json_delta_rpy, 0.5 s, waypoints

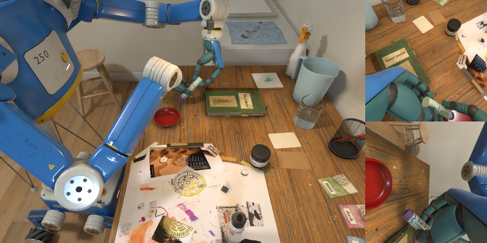R 513 85 107, 58 32 -74, -50 86 -2, 14, tips 16 32 124, 22 61 125, 5 62 124. L 545 106 137, -62 -40 -68, -74 0 67, 12, tips 15 -34 124, 23 -62 125, 5 -61 125. Base. Camera 582 -557 598, -10 70 -70, 99 12 -2

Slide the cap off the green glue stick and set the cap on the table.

{"right": {"position": {"x": -0.3, "y": 0.1, "z": -0.1}, "grip": 0.00, "thumb": {"thumb_x": 1.8, "thumb_y": 15.9, "thumb_z": -5.6}, "index": {"index_x": -0.9, "index_y": -11.2, "index_z": -3.8}, "middle": {"middle_x": -0.7, "middle_y": -5.3, "middle_z": -1.7}}, "left": {"position": {"x": 4.5, "y": 2.5, "z": 3.2}, "rotation": {"roll": 0.0, "pitch": 0.1, "yaw": -0.5}, "grip": 0.00, "thumb": {"thumb_x": 1.8, "thumb_y": -16.7, "thumb_z": -6.1}, "index": {"index_x": -1.1, "index_y": 8.1, "index_z": -2.6}, "middle": {"middle_x": 0.3, "middle_y": 8.2, "middle_z": -3.5}}, "base": {"forward": 0.1, "left": 0.0, "turn_left": 0.0}}
